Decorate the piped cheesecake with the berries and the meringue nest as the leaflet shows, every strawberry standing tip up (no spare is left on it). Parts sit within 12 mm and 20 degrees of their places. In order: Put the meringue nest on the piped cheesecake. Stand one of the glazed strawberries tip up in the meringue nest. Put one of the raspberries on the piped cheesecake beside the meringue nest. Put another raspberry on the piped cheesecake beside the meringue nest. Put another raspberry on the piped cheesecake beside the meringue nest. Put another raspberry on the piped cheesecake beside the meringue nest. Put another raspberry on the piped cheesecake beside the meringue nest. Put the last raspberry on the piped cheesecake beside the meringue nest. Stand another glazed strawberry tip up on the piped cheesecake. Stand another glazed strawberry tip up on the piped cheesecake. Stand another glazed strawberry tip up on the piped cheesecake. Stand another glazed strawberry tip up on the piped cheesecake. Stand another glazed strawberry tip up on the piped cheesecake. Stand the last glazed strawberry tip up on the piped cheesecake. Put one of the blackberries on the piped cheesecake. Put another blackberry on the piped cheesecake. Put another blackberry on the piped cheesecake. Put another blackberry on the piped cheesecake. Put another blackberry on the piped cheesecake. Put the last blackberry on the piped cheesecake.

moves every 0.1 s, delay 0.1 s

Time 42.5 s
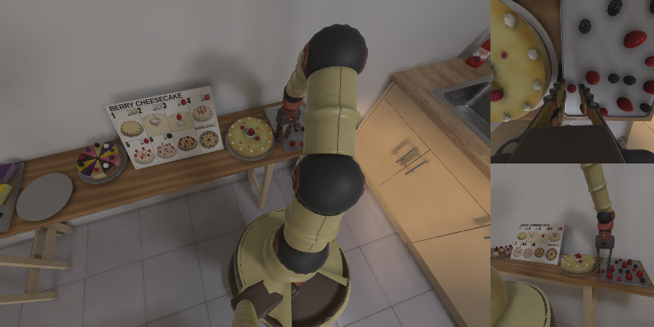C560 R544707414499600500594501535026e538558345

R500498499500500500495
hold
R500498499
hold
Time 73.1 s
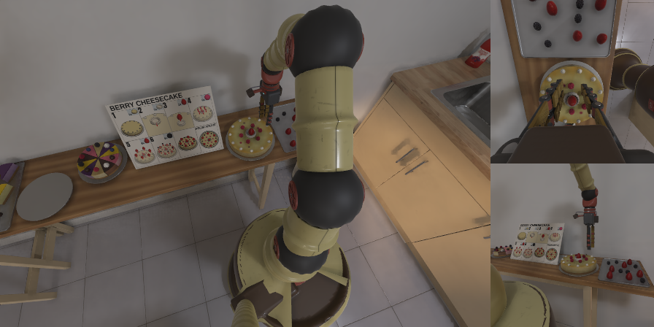C560 R523678418500600501537501407041e529546334

R536520505500481500500
R534520503501481500500
R532521502501482499500
R532519502501482499500
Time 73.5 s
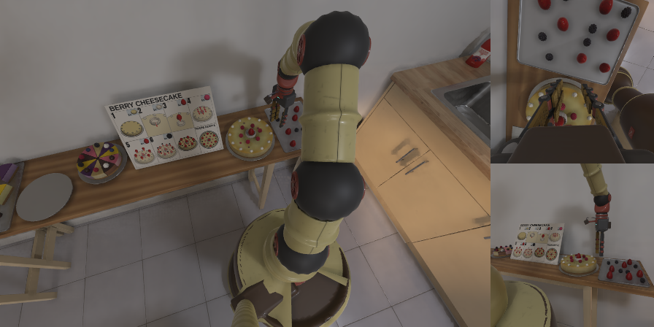C560 R537687421498600500561501420041e535551339

R530517503500482499500
R524511503500483499500
R517506501500486499500
R508501499501491499500
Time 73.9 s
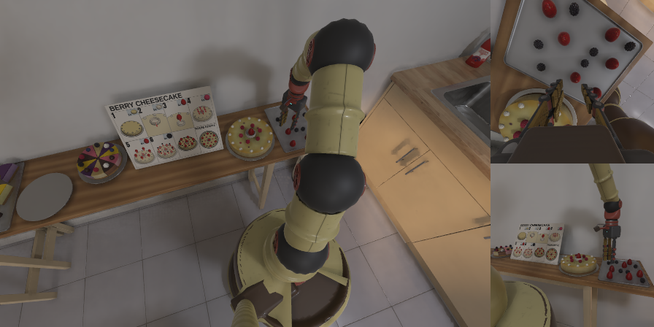C560 R549695423499600500579501438041e540556344

hold
hold
hold
hold
